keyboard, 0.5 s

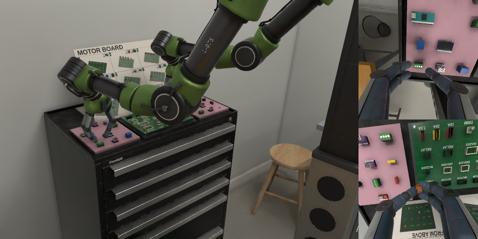R -3 516 1342, -2 100 -2, -78 -3 -62, 3, tips 0 -10 144, 12 12 147, -12 7 146. L -247 535 998, -2 100 -2, 77 2 63, 28, tips 0 23 145, 12 -22 147, -12 -22 147. Base. Camera 593, 1 43 91, 100 -3 0

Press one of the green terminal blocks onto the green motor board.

R> a13 f19 s1 x3 L> x1
